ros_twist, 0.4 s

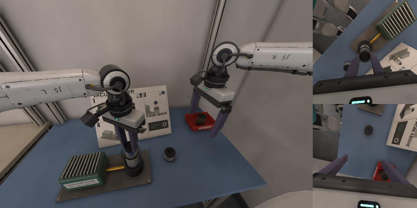R 376 -332 217, 0 1 -100, 99 -12 0, 128. L 412 -33 172, 0 0 -100, 73 68 0, 37. Base. Camera 152 -34 521, 77 -32 -56, -39 -92 0

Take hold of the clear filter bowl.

right_twist: {linear: {x: 0.000, y: 0.000, z: 0.000}, angular: {x: 0.00, y: 0.00, z: 0.00}}
right_gripper: {position: 0.128}
left_twist: {linear: {x: 0.001, y: 0.000, z: -0.001}, angular: {x: 0.00, y: 0.00, z: -2.09}}
left_gripper: {position: 0.027}
cmd_vel: {linear: {x: 0.000, y: 0.000}, angular: {z: 0.000}}
